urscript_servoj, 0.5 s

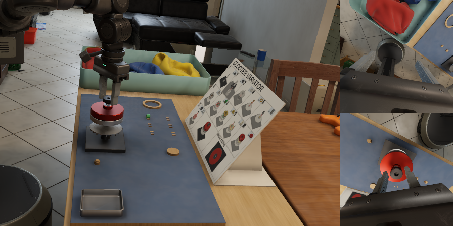R joints 17 114 -17 124 -79 20 103, 286 -564 161, -2 0 -100, -26 96 1, 45. L joints 150 -3 -113 102 -47 53 -156, 386 -28 324, 0 0 -100, 0 -100 0, 110. Torso joints 595. Base. Camera -190 -1580 623, 52 75 -40, 85 -52 13
servoj([0.2972, 1.9848, -0.2933, 2.1575, -1.3804, 0.3518, 1.7989]) # right
rq_move(150) # right
servoj([2.6222, -0.0540, -1.9653, 1.7862, -0.8182, 0.9241, -2.7173]) # left
rq_move(0) # left
set_torso([0.595])
set_base([0.000, 0.000, 0.0000])

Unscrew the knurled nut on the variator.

servoj([0.2960, 1.9709, -0.2749, 2.1568, -1.4049, 0.3491, 2.4178]) # right
set_base([0.000, 0.000, -0.0001])
